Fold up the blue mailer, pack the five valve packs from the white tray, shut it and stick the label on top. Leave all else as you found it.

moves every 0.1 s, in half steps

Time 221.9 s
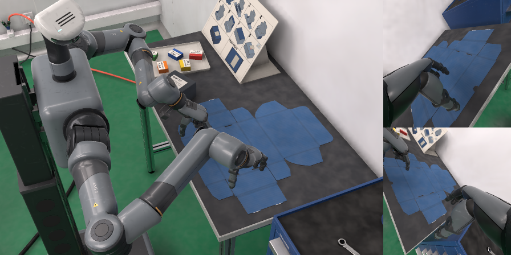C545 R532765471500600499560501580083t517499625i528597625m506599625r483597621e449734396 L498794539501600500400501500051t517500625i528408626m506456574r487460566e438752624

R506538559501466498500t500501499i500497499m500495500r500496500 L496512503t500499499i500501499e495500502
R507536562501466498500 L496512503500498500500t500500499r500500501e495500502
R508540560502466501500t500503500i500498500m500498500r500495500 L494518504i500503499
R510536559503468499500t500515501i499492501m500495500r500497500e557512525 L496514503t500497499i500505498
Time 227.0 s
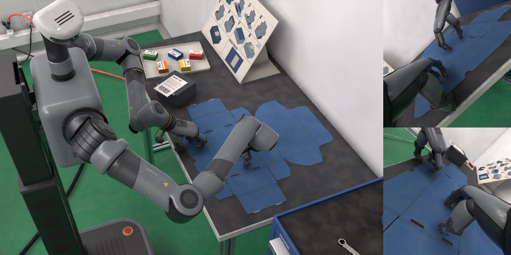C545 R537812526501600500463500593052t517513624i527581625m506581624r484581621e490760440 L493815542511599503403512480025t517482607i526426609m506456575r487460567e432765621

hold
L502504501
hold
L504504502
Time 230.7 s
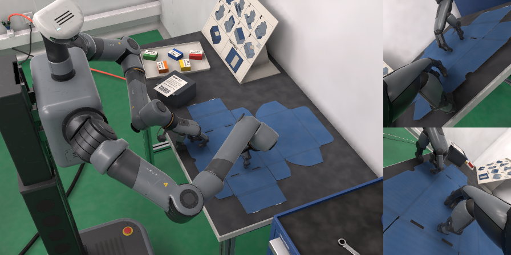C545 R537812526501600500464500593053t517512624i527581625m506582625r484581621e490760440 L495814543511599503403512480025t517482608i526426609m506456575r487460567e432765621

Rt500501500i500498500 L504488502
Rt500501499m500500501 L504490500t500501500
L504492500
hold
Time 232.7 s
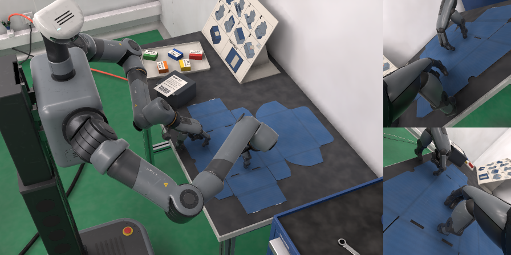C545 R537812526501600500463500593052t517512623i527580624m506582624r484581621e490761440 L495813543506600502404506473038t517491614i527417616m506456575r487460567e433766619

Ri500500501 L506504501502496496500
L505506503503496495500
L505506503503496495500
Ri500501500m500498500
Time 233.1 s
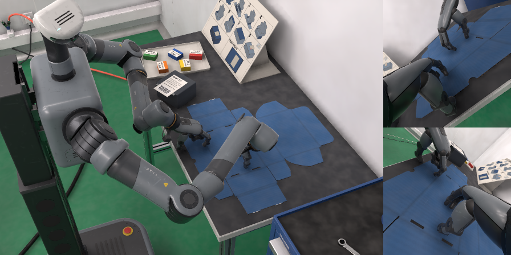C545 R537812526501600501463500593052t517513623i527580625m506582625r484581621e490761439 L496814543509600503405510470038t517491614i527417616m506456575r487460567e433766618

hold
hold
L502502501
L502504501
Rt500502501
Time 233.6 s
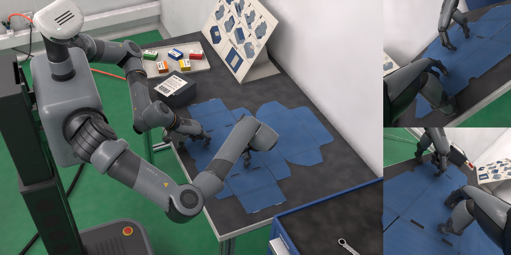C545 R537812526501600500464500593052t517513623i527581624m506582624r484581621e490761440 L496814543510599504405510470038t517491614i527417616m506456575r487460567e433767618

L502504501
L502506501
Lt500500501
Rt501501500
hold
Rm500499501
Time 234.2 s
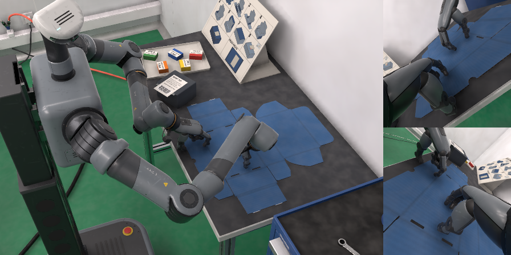C545 R537812526501600500464500593051t517513624i527581625m506580625r484581621e490760440 L496814543509600503405510470037t517490614i527417616m506456575r487460567e433767618

L502504501
Lt501501501
Rt501500499 L504504502
L506504501
Rm500501500 L506506501
L506504501
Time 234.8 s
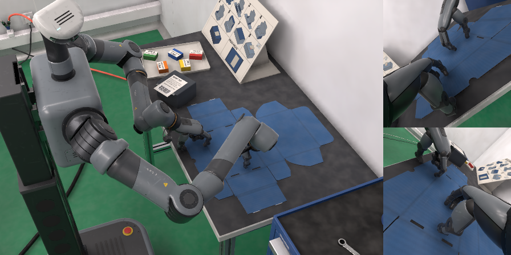C545 R537812526501600501463500593051t517513623i527581625m506580625r484581621e490761439 L497814543509600503405510470039t517491615i527417616m506456575r487460567e433767618

L507504504
hold
Ri500500501 L507504504
Rt500500501m500501501 Lt500499500
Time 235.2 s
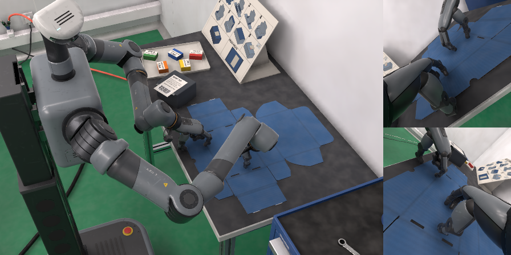C545 R537812526501600501463500593051t517513623i527581625m506580624r484581621e490761440 L497814543509600503405510470039t518492615i527417616m506456575r487460567e433766618

L508504502t500498500
Rm500501500
L507504504
Rt499499500m500502500 L507504504
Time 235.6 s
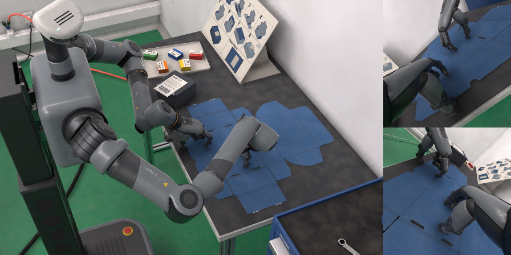C545 R537812526501600501464500593051t517513624i527581625m506581625r484581621e490761440 L498814544509600503405510471039t518491615i527417616m506456575r487460567e434766618

Rm500501500 L509504505
Rm500499500
Rt499498500i500500499m500499500 L509504505t499497499
L509504505
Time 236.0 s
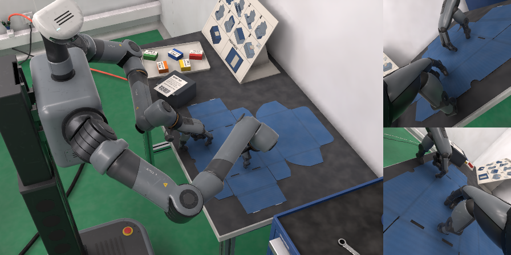C545 R537812526501600501464500593051t517513624i527581625m506581625r484581621e490761440 L498814544509600503405510470039t517492615i527417616m506456575r487460567e434766618

hold
L508502502
Lt500497499
Rm500501500
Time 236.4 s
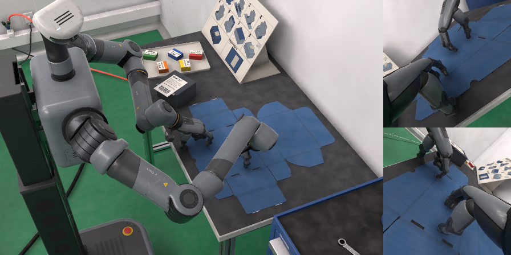C545 R537812526501600500464500593052t516512624i527581624m506580624r484581621e490761440 L499814544509600504405510470038t516491615i527417616m506456575r487460567e434766618

Rt501499499
hold
Rt501499500i500501501
L507502504
Rm500502501
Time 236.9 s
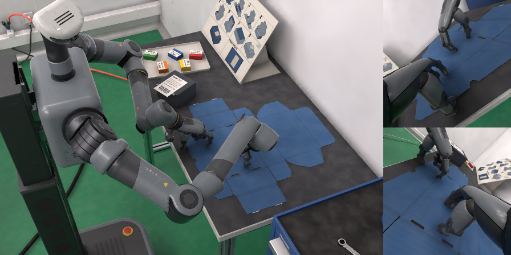C545 R537812526501600501464500593052t517512623i527580625m506581624r484581621e490761440 L499814544509600504405510470038t517491615i527417616m506456575r487460567e434766618

R501516498m500500501 L509502505t501497499
Rt501500500 L510502503
L510500503
R499516497
Ri500502500
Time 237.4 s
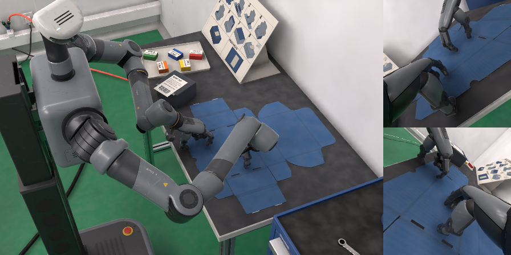C545 R537812526501600501464499593053t517512623i527580625m506581625r484581621e490761440 L499814544509600504405510470038t517491614i527417616m506456575r487460567e434766618

Rm500500499 L506498501
Lt501497499
Rt500501501 L506496501
L506496501
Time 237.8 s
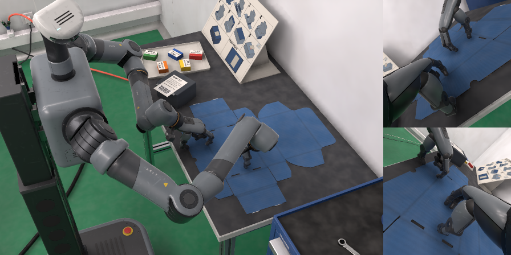C545 R537812526501600501464500593052t517512623i527581625m506581624r484581621e490761440 L499813544509600504405510470038t517491614i527417616m506456575r487460567e434766618

Rm500500501 L506496501
Rt500501500 L508496502t501497499
L508494502
R499514497
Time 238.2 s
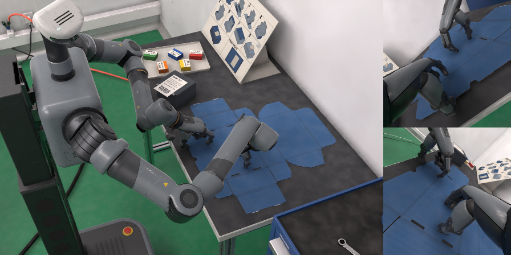C545 R537812526501600500464500593052t517512624i527581625m506581625r484581621e490761440 L499813544509600504405510470038t517491614i527417616m506456575r487460567e434766618

hold
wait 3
L507496499
Rm500501500 L507494499
L506492501
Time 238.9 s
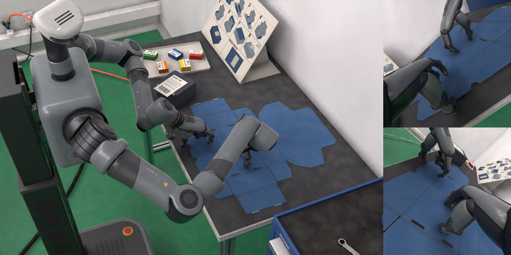C545 R537812526501600500464500593052t517512624i527581625m506581625r484581621e490761440 L500812544510599504405510470036t518489614i527417616m506456575r487460567e434766618

L504494502t500501500
L504490502
L502488501t499502501
L502490501
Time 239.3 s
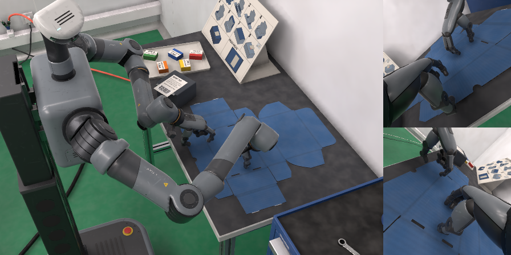C545 R537812526501600500464500593052t517513624i527582625m506581624r484581621e490760440 L500809545510599504405510470037t517490614i527417616m506456575r487460567e434765618

Ri500500501 L504490502
Rt500501499i500499500 L505488503
L507488504
L508486502
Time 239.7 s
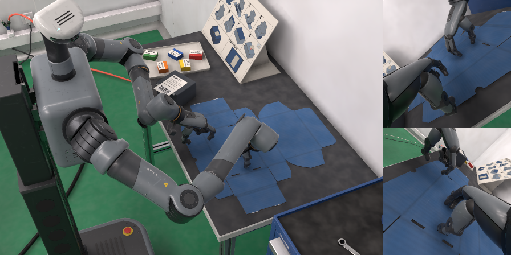C545 R537812526500600501464499593053t517512623i527581625m506582624r484581621e490761440 L501807545510599504405510470038t517490615i527417616m506456575r487460567e435764619

Rm500499500 L508486502
R499514497t500501500 L508486502
L510488503
L512486504
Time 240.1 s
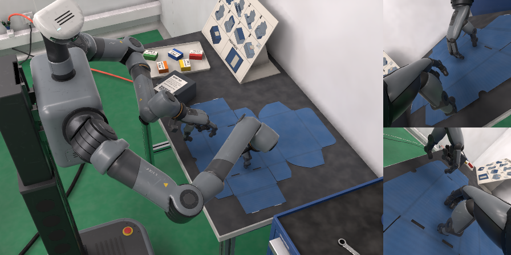C545 R537812526500600501464499593052t517512623i527581625m506581624r484581621e490761440 L502804546510599504405510470038t517490615i527417616m506456575r487460567e436763619

Rt500501501 L512486504e507488504
L512488504
L512488504
L510492503
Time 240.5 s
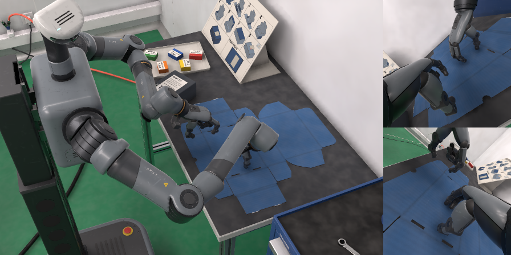C545 R537812526501600500464500593052t517513624i527581625m506581624r484581621e490761440 L504801546510599504405510470038t517490615i527417616m506456575r487460567e437761619

hold
hold
hold
hold
R505506498t500496500i500505500m500505500r500504500 L494504490499504497500
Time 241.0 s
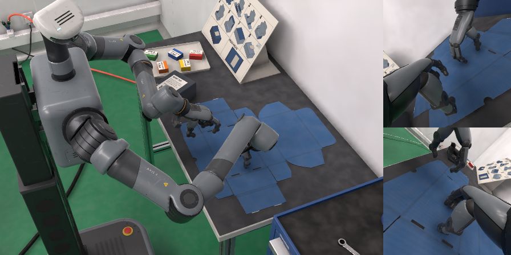C545 R537812526501600500464500593052t517513624i527581625m506581624r484581621e490761440 L505800546510599504405510470038t517490615i527417616m506456575r487460567e437761619

R513496497t500497501i500504501m500504501r500503500 L484508478499508493500
R525484499t499490500i501510500m500510500r499508500 L474510467501514489500
R537474503t500497500i500503500m500503500r500502500 L466510456503520486500
R549480505t500494499i500505499m500506499r499506500 L461510453501522485500e497506496
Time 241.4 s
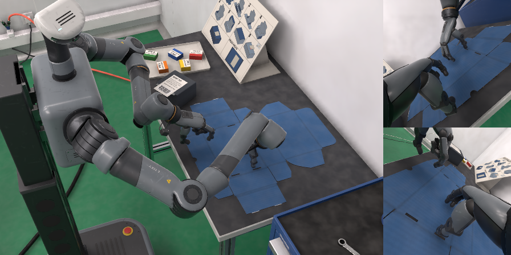C545 R544808526500600500463500593066t516506624i527589625m506589625r484587621e492759442 L499802538519598503403519482038t517490615i527417616m506456575r487460567e436763618

R563490505t500495500i500503500r500505500 L461512453501522485500
R571498507t500490500i501509500m500509500r499510500 L462514456501522485500
R572504508t500498500i500501500m500501500r500502500 L464514457501522485500
R574508509500502500500t500495500i500504500m500505501r500505500 L463514454501522485500
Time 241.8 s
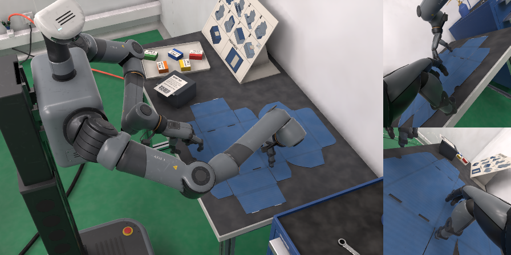C545 R559808528500600500464500593078t516499624i528594625m506594624r483594621e498755456 L491805528531595500405531498038t517490615i527417616m506456575r487460567e435766617

R568512508500504500500t500492499i501508500m500508500r499508500 L462512456500522487500e502508492
R547522504498504499500t500488498i501512499m500513500r499510500 L467510463499518488500e504506493
R526528502499506497500i501508498r499507500 L480508474500512491500e502506492
R513518502t501496499r500505500 L488506485e500504496
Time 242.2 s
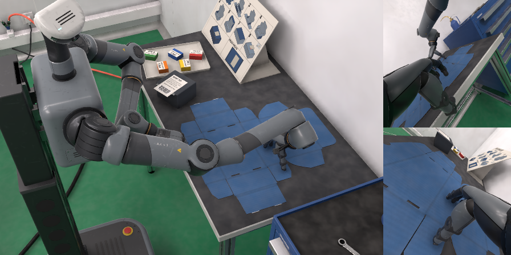C545 R568812529499600501467499594096t516488622i529605624m506607624r482604621e501750471 L486806521538592496408539509038t517490615i527417616m506456575r487460567e436767615

L496502494
R503508499
hold
hold
Rm500499501
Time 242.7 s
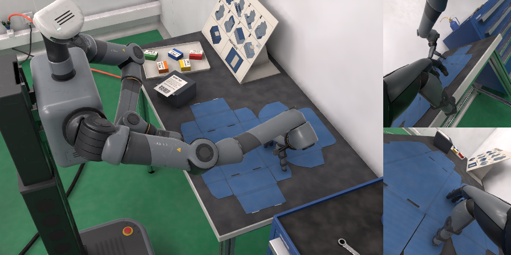C545 R568812529500600501467499594096t517487622i529606623m506608624r482607621e501750472 L485807520538592496408538509038t517490615i527417616m506456575r487460567e436768615

hold
R500508500
R500510500
Rm500499501
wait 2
R499512497m500499501
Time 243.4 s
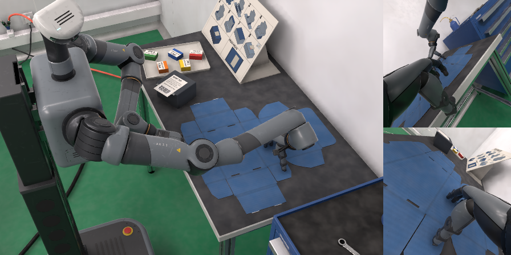C545 R568812529500600502467498594096t517488622i529606623m506607624r482607621e501750472 L485807520538592496408538509038t517490615i527417616m506456575r487460567e436768615

R497512492
R492510485
R487510478495498502500
R483510471m500496501
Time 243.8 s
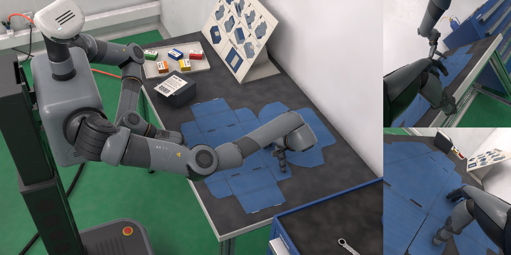C545 R567812527500600502467498594096t517488622i529606623m506611624r482607621e500752467 L485807521538592496408538509038t517490615i527417616m506456575r487460567e436768615

R482510469496498500500
R482510469496498500500m500493501
R484510469t500499500m500492502
R484512469497498501500m500492502
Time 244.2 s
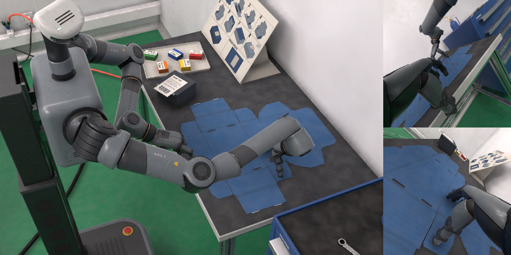C545 R564812521500600502466499594096t517487622i529606623m506611624r482607621e499754458 L485807521538592496408538509038t517490615i527417616m506456575r487460567e436768615

R483512471m500491502
R483510471495496502500
R482510469m500490502
R485512472
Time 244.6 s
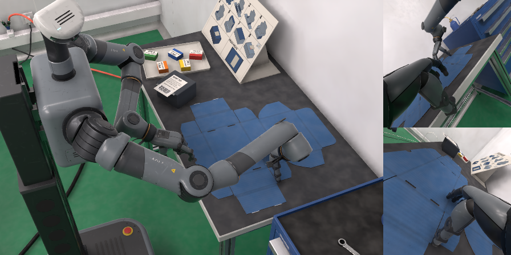C545 R561812516500600502464498593096t517487622i529606623m506609624r482607621e497756452 L485807521538592496408538509038t517490615i527417616m506456575r487460567e436768615

R487512478m500490502
R491512482
hold
Rm500490502
